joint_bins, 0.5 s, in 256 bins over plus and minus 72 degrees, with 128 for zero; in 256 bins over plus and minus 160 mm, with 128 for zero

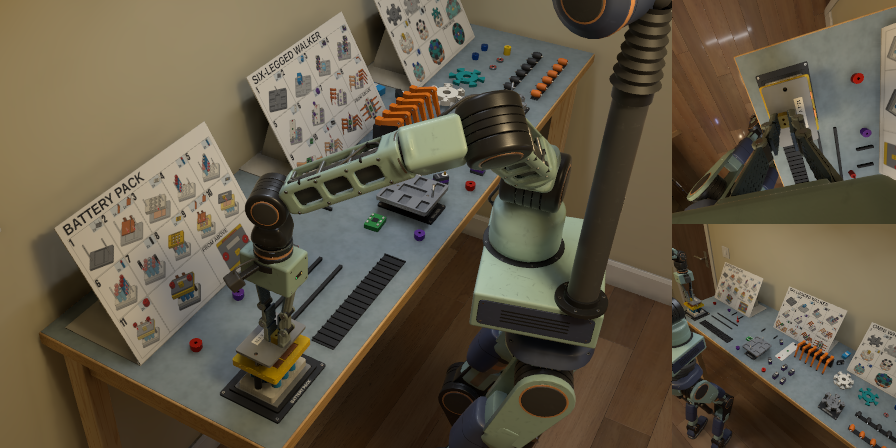R joints -82 46 -61 104 46 60 -72, 414 299 133, 1 0 -100, 96 -27 1, 15. Torso joints 405. Base. Camera 46 1272 1173, 21 -76 -61, -96 -27 1

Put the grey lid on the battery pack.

130 130 131 129 131 125 126 0 128 128 128 128
